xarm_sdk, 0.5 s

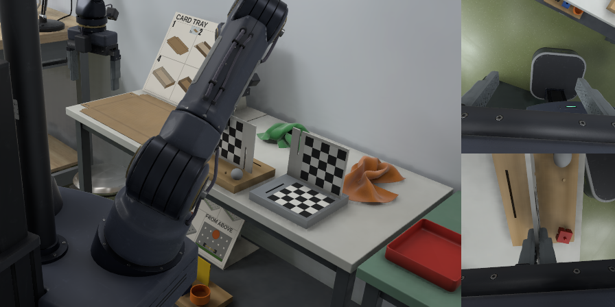R 556 -71 123, 0 0 -100, -94 34 0, 3. L 384 205 230, 0 0 -100, 0 -100 0, 110. Camera -617 -612 660, 82 37 -43, 44 -90 7
right.set_servo_cartesian([556.4, -70.6, 123.4, 180.0, 0.3, -109.9])
right.set_gripper_position(27)
left.set_servo_cartesian([383.8, 204.5, 230.2, -180.0, 0.1, 0.0])
left.set_gripper_position(850)

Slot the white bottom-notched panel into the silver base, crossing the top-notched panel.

right.set_servo_cartesian([556.5, -71.2, 142.6, 180.1, 0.3, -110.0])
right.set_gripper_position(4)
left.set_servo_cartesian([383.7, 204.4, 230.3, -180.0, 0.1, 0.0])
